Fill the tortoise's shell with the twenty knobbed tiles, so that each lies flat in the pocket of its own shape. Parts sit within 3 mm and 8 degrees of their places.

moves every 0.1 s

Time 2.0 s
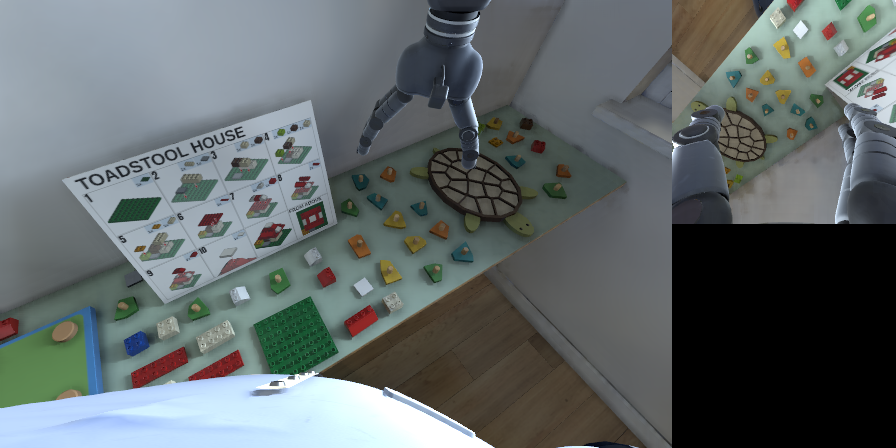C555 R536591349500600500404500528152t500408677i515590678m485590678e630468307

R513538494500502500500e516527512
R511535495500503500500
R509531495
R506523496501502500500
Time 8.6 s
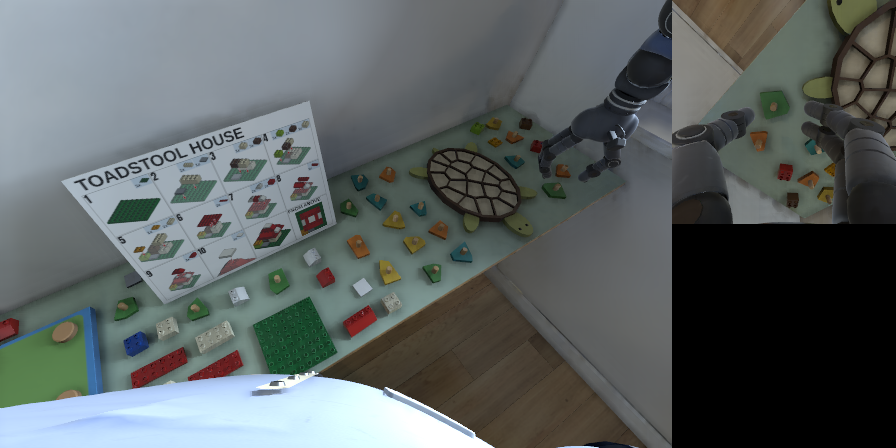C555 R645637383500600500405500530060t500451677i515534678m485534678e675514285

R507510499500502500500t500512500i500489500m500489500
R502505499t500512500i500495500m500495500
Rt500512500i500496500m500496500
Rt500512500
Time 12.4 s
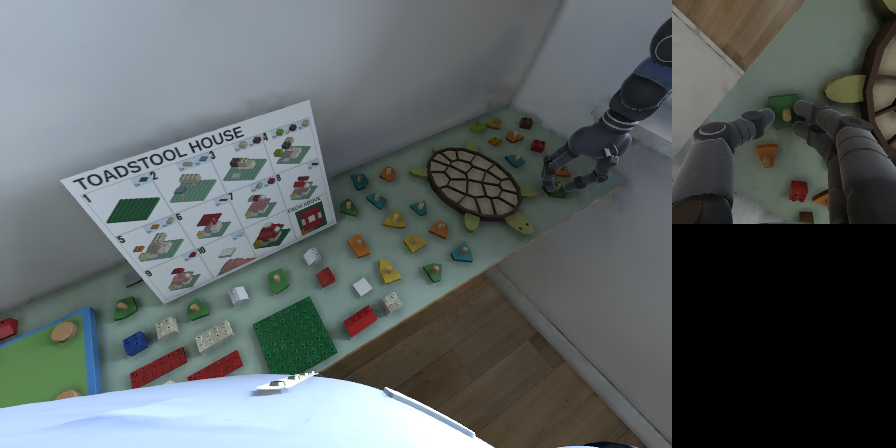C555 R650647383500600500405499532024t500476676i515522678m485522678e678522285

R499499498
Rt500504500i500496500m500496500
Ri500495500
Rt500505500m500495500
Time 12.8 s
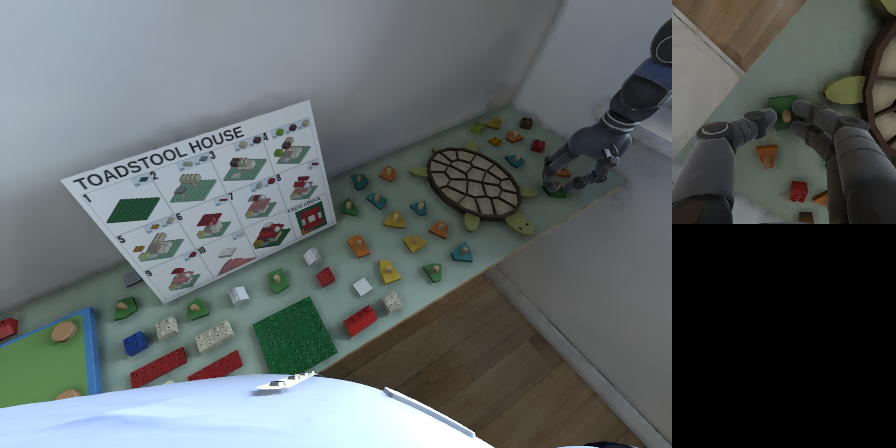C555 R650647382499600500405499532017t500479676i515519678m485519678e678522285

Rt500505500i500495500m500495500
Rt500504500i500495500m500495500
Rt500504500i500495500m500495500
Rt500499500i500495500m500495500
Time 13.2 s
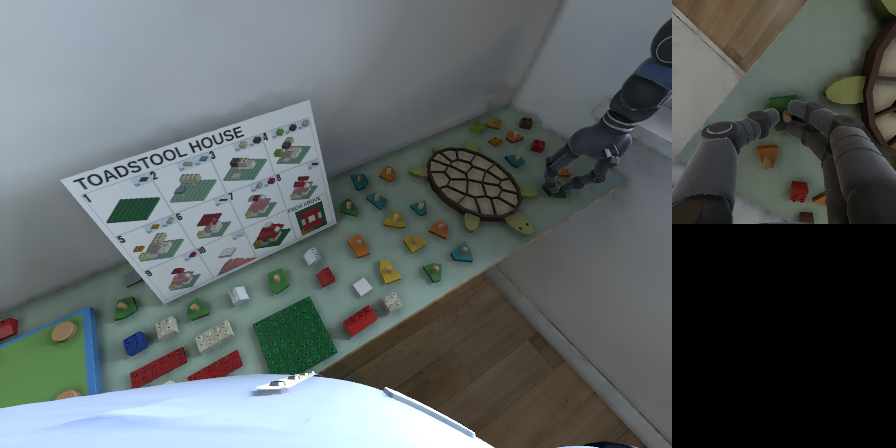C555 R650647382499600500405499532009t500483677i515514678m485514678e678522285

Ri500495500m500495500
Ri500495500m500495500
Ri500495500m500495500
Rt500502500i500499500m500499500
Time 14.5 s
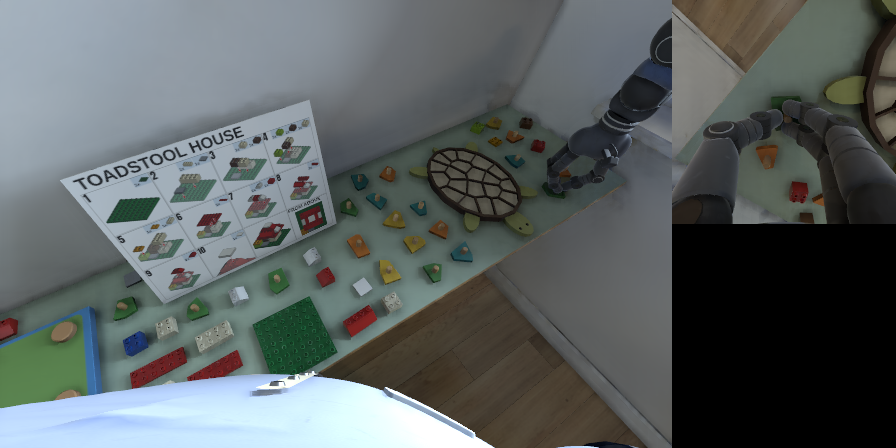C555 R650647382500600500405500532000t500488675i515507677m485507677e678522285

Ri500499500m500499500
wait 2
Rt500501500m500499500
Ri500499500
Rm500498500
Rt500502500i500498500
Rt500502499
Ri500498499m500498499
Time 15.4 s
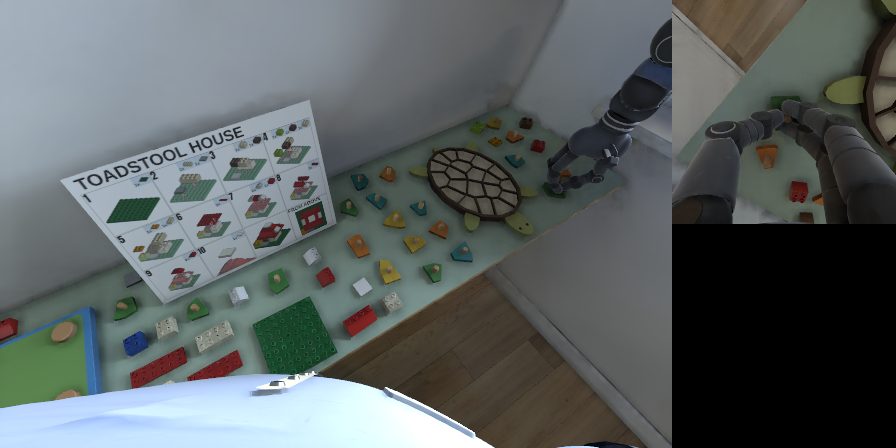C555 R650647382500600500405500532000t500488675i515506677m485506677e678522285

Rt500503499i500497499m500497499
hold
hold
hold
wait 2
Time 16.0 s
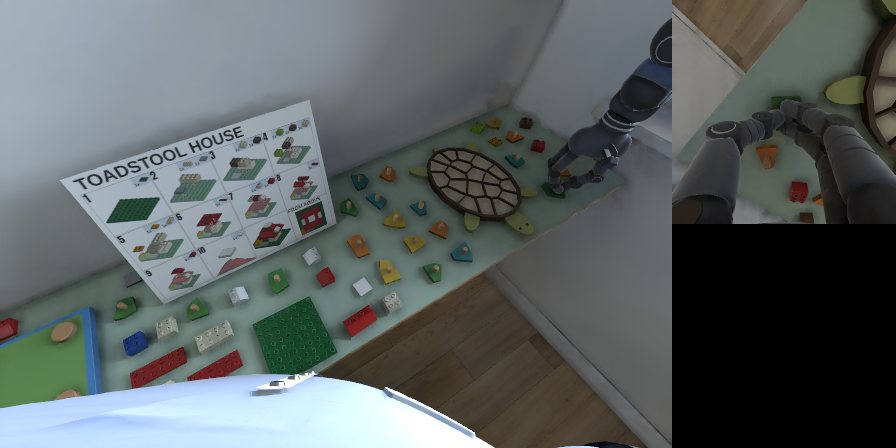C555 R650647382500600500405500532000t500489675i515505677m485505677e678522285

Rt500500499i500501500m500501500
R499497499t500493501i500510501m500509501
Rt500487501i500517501m500516501
Rt500487502i500517501m500517501
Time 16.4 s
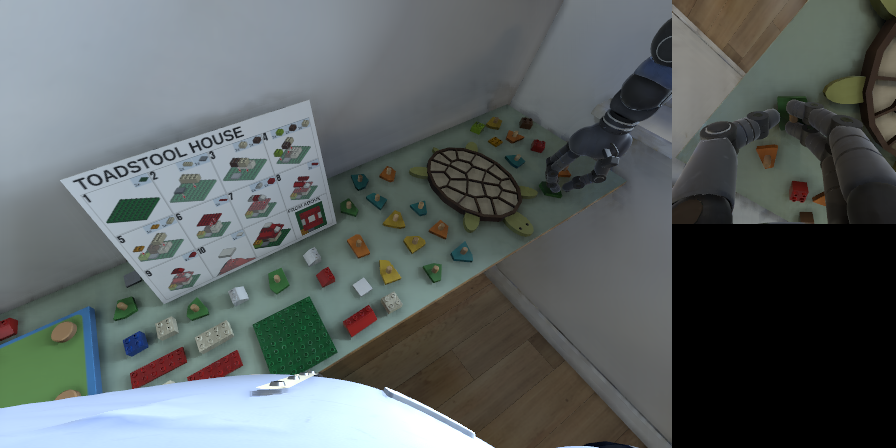C555 R650647382500600500405500532013t500480676i515516677m485516678e678522285

Ri500514501m500514501
Ri500510500m500510500
Ri500507500
hold
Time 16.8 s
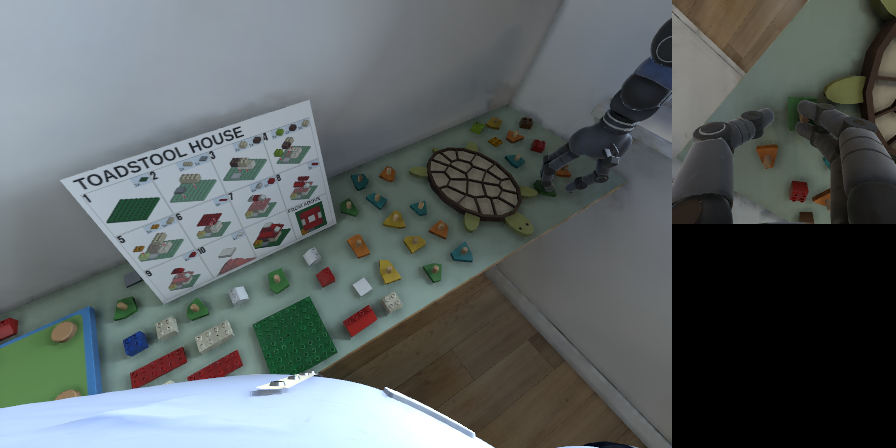C555 R650647382500600500405500532030t500475677i515528678m485528678e678522285

Ri500501500m500501500
Rm500499501
Ri500498501
Rm500497501
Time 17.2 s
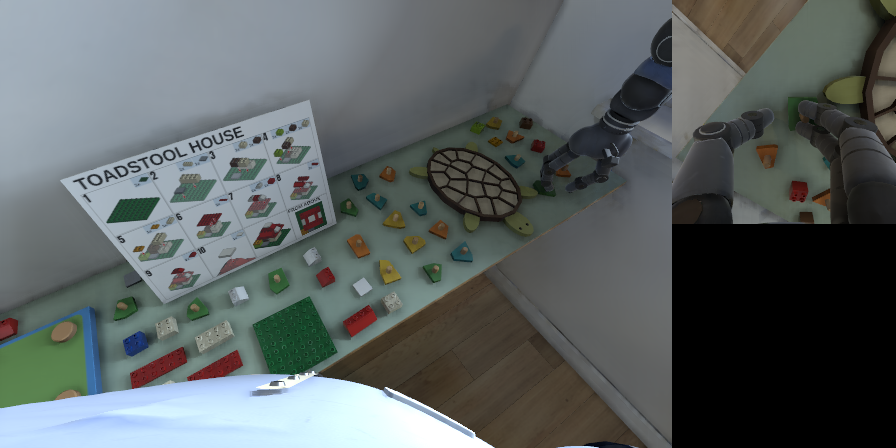C555 R650647382500600500405500532030t500475677i515527678m485527679e678522285

Ri500497501m500497500
Ri500497500m500497500
Ri500497499m500497499
Rm500497499
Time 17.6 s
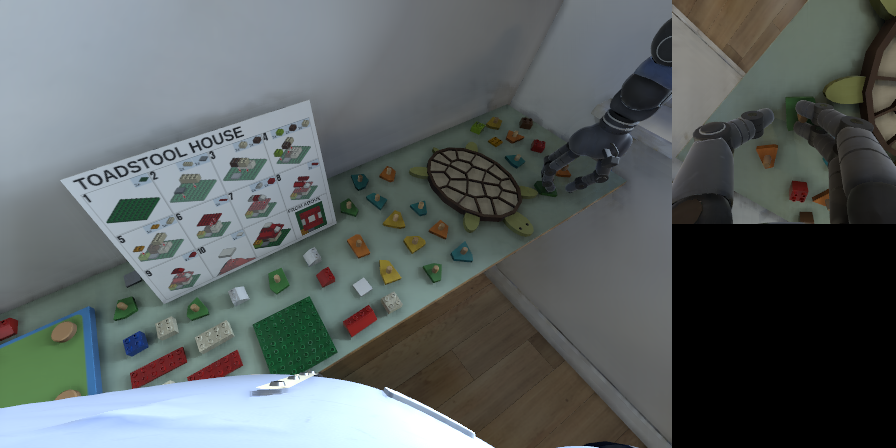C555 R650647382499600500405499532026t500475677i515524678m485524678e678522285

hold
Ri500499500
hold
hold
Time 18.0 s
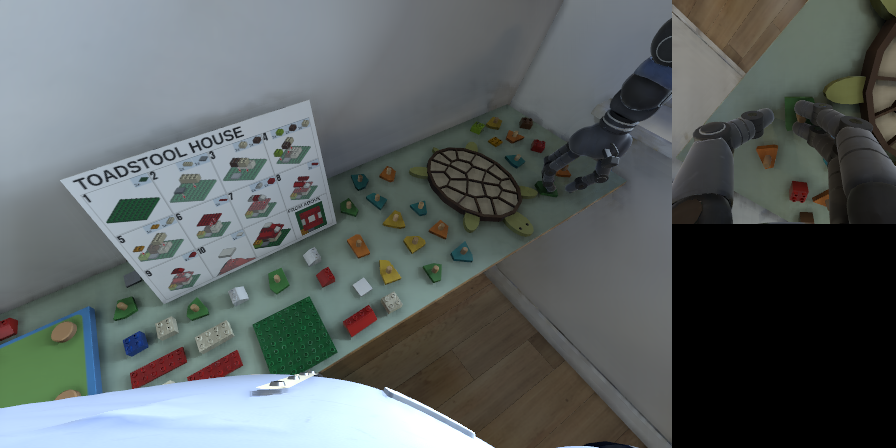C555 R650647382500600500405500532025t500475677i515523678m485523678e678522285

hold
R499494500e499497502
R499489500
R498482499500499499500
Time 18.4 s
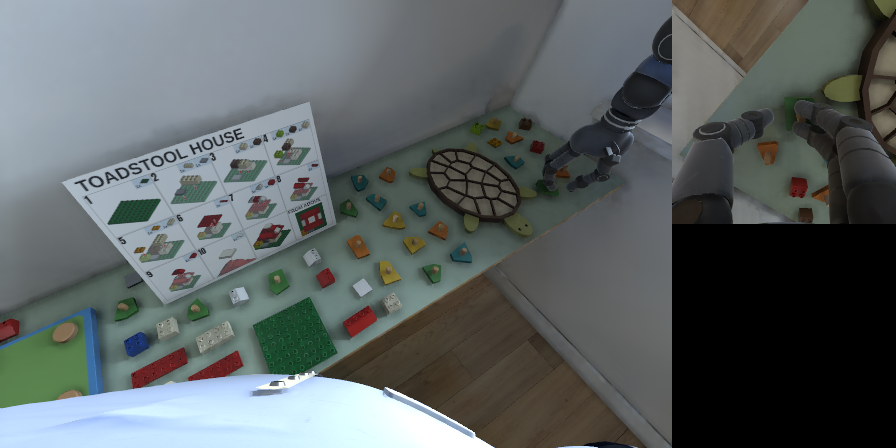C555 R650645382500600500405500532025t500475677i515523678m485523678e678521285

R497478500500496500500
R492475505500490500500
R486477508500486500500i500501500
R478484513500484500500m500501500e487488517
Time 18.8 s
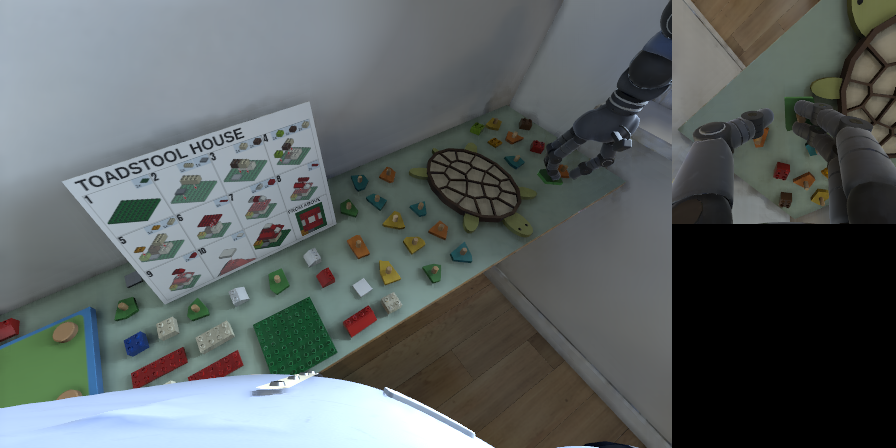C555 R646636385500600501401499517025t500475677i515523678m485523678e676517285

R474492517500483500500
R472497518500483499500
R472498517500483500500
R472499517500482500500
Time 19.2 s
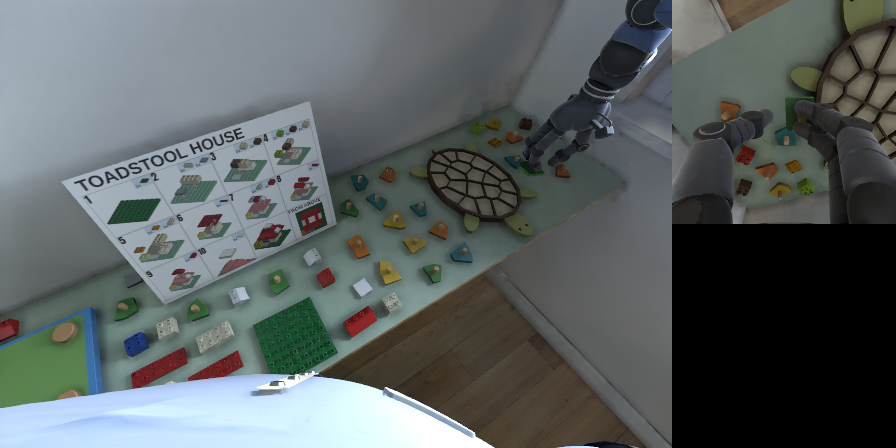C555 R635635393500600500400500491026t500475677i515524678m485524678e670513295

R473499517500482500500
R473498517501483500500e481495523
R473497517501483500500
R472497517500483500500
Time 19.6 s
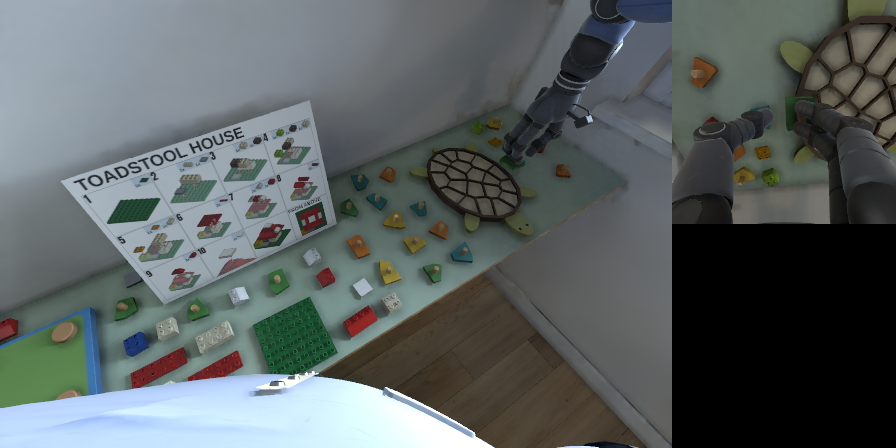C555 R624635401500600500406500465026t500475677i515524678m485524678e662510304

R472498517500483500500
R472500517501483500500m500499501
R474502516501484500500
R479506513500487500500
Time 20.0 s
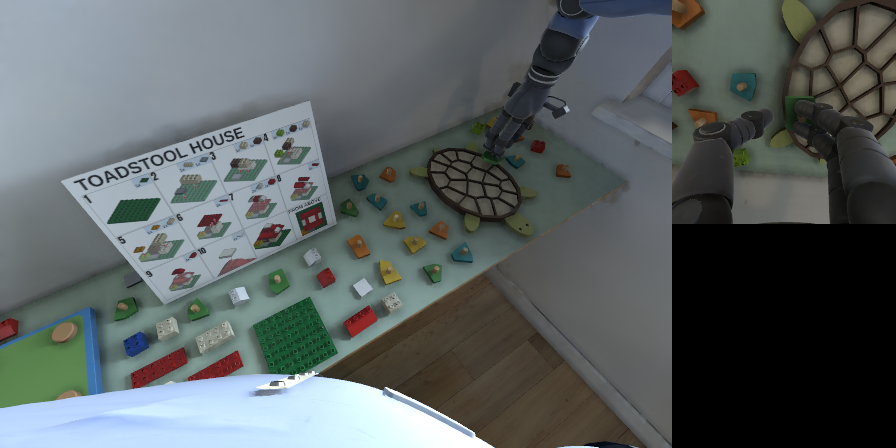C555 R613636408500600500417500444026t500475677i515524678m485523679e654509313

R485511509500491500500m500499500
R491512504501495500500
R497509501m500500499
R499503499e503510502
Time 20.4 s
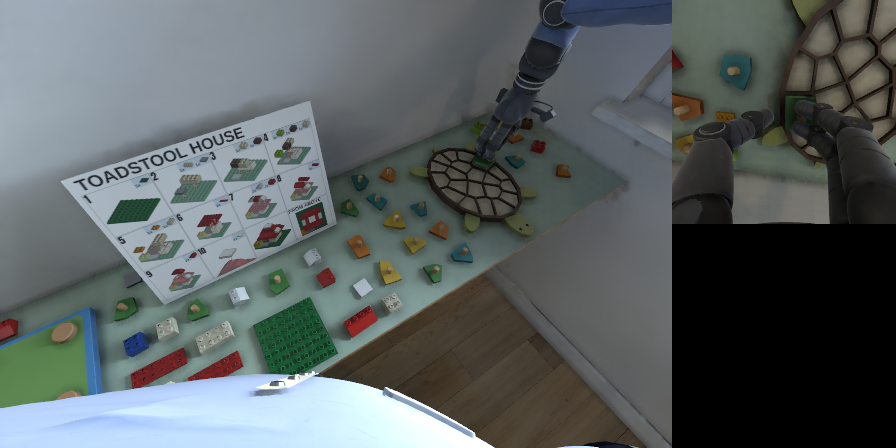C555 R610641410500600500421500438026t500475677i515524678m485523678e651512317

Ri500500501
R499499499
hold
hold
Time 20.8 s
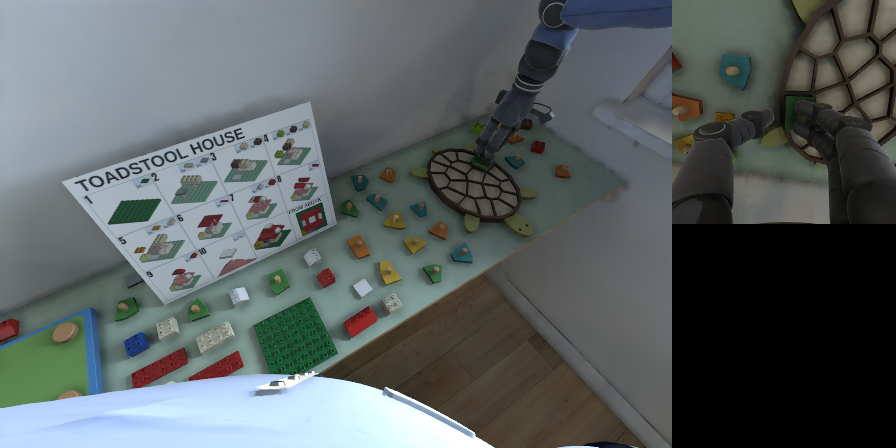C555 R610642410500600501421500439026t500475677i515524679m485523678e652514317

R499498499
Ri500499500
Ri500499499
Rm500501500
R499498499i500500499
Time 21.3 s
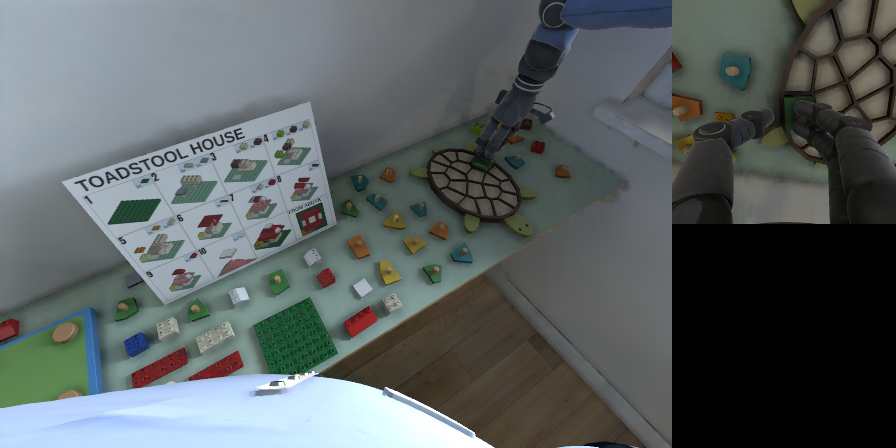C555 R610641410500600501421500439026t500475677i515523678m485523678e652514317

hold
hold
hold
R499499499500501500500
R499499499500503500500
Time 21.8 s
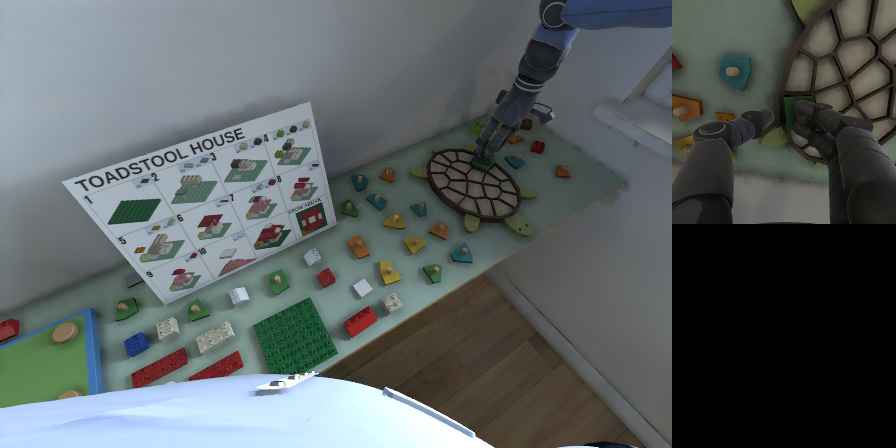C555 R610642410500600501421500439026t500475677i515523678m485524678e652514317

R499500498500503500500
R499500499500502500500
R499501499500502500500i500501500
Rm500499500
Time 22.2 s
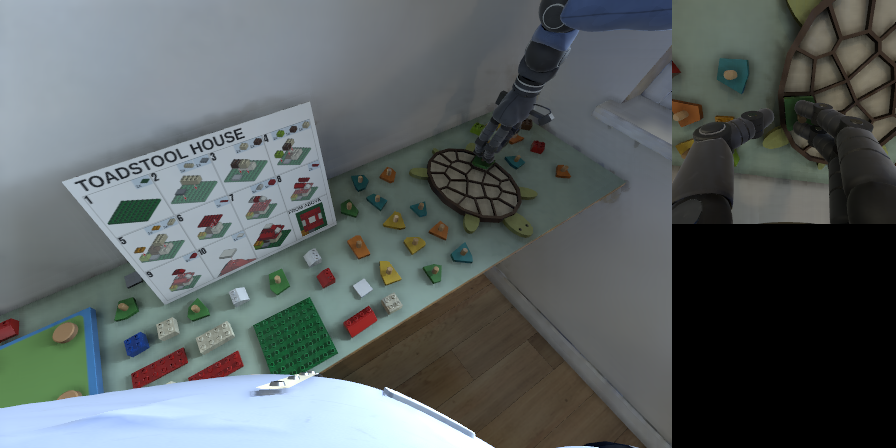C555 R610642410500600500418500442026t500475677i515523678m485524678e652515317

R499500499
R499500499
R499500499
R499500499
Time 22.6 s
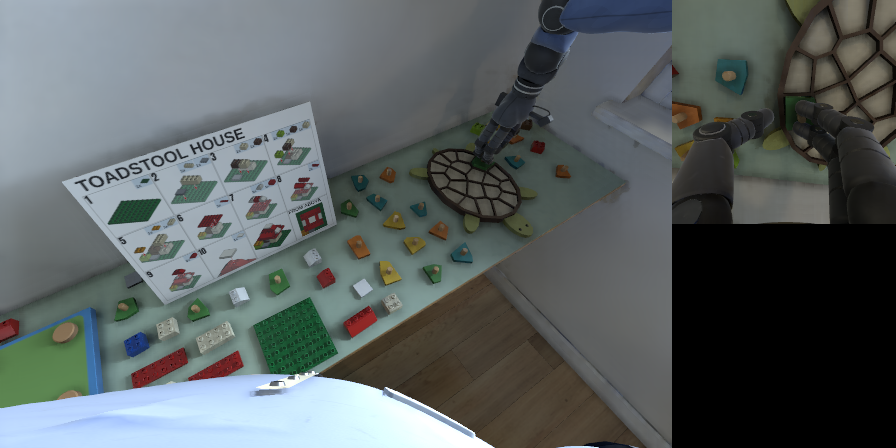C555 R610643409500600500418500442026t500475677i515524678m485523678e652515317

R499500499
R499501499i500500501
hold
R499498499
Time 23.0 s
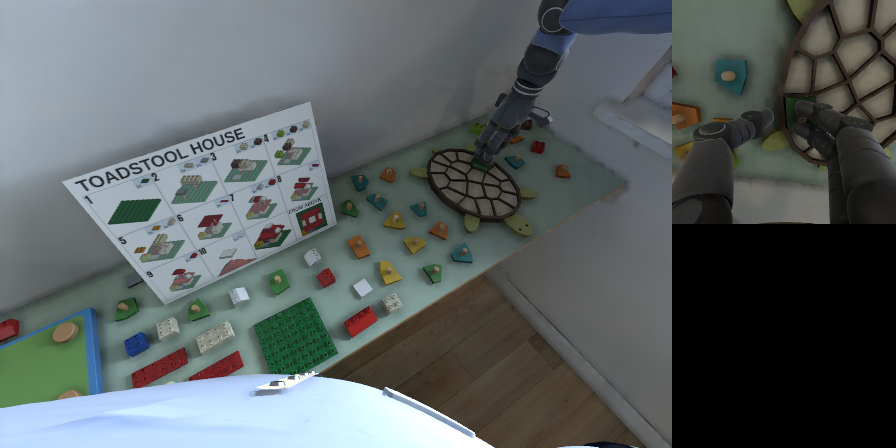C555 R610644409500600500418500442026t500475677i515523678m485523678e652516317

hold
hold
hold
hold
Rm500501500
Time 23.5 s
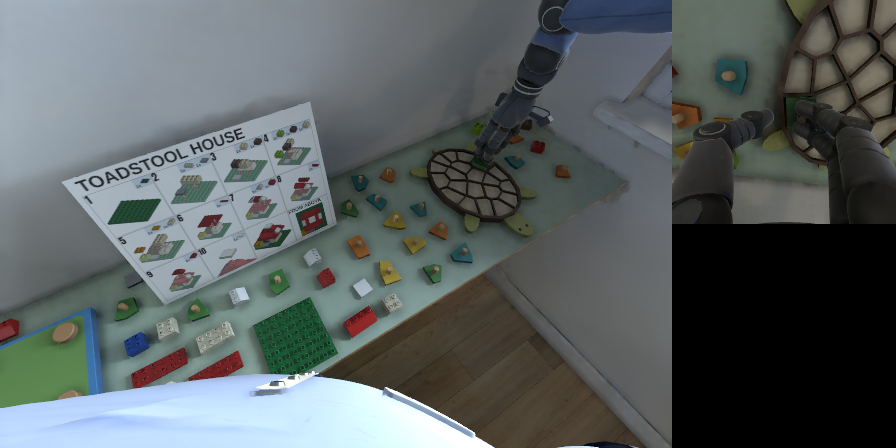C555 R610643409500600500418500442026t500475677i515524679m485523678e652515317

hold
R500498500500498500500
R500498501500496500500i500500499
R500499501500496500500
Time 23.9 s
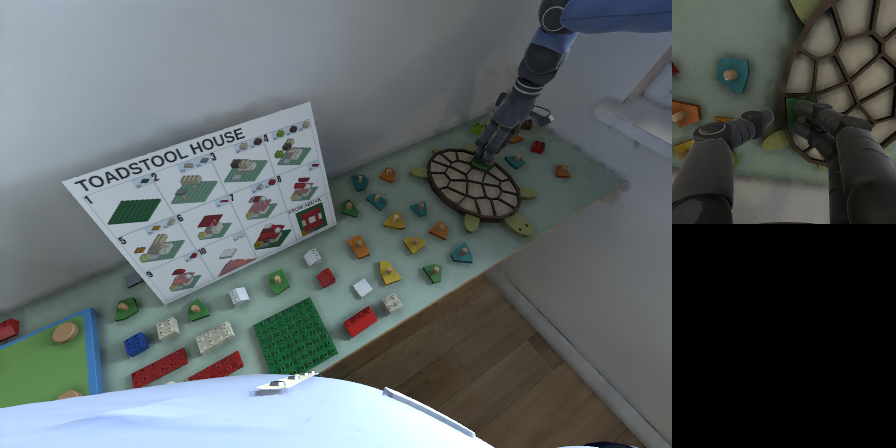C555 R611643410500600500420500440026t500475677i515524678m485524678e652515317

R500499501500497500500
hold
R499499500
hold
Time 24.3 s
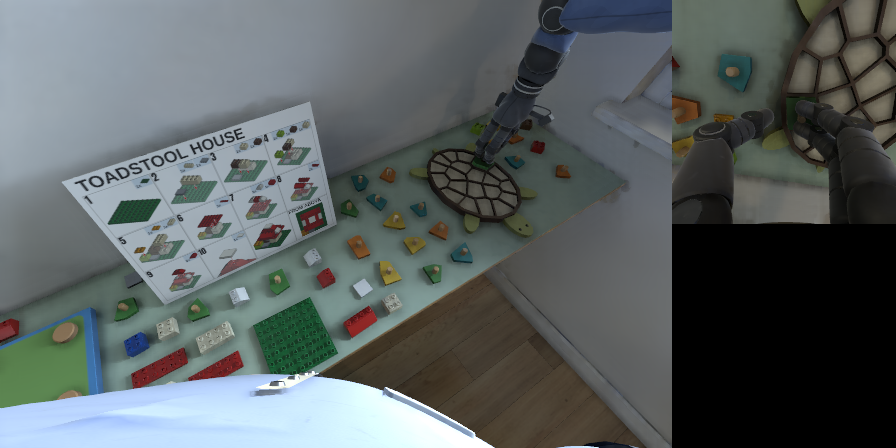C555 R611644410499600500422500438026t500475677i515524678m485524678e652515318

hold
R499499499i500499500
R499500499m500499500
hold
R498500499
